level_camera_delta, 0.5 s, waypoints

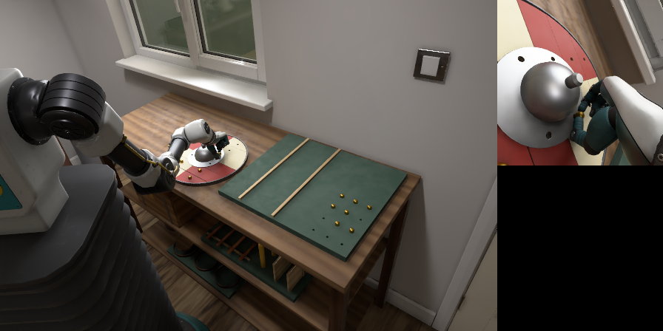R -200 792 1127, 23 97 3, 10 -5 99, 3, tips 18 32 107, 18 57 109, 7 44 66, -10 42 59, -21 41 53. Base. Camera 814, -6 60 79, 99 11 0

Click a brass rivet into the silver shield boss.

R500513499500500500497t500502499i501495497m500500500r500500500l501500500 B500500500
